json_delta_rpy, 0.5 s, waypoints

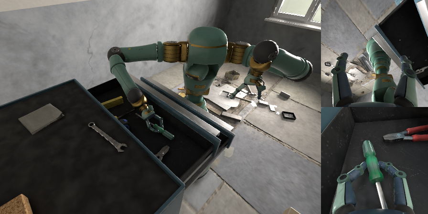R 428 -218 873, 63 61 -48, 69 -72 0, 15, tips 0 -16 96, 0 10 95. L 379 101 1009, 0 0 -100, 0 -100 0, 83, tips 0 50 96, 0 -49 97. Camera 878 -199 1391, -75 -2 -66, -3 100 0

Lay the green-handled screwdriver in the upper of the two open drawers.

{"right": {"position": {"x": -0.3, "y": 0.1, "z": -13.0}, "rotation": {"roll": 0.4, "pitch": 0.2, "yaw": 0.0}, "grip": 0.01, "thumb": {"thumb_x": 0.0, "thumb_y": 19.8, "thumb_z": -9.0}, "index": {"index_x": 0.0, "index_y": -23.6, "index_z": -13.5}}, "left": {"position": {"x": 0.1, "y": 0.0, "z": 0.0}, "rotation": {"roll": -0.1, "pitch": 0.0, "yaw": 0.0}}}
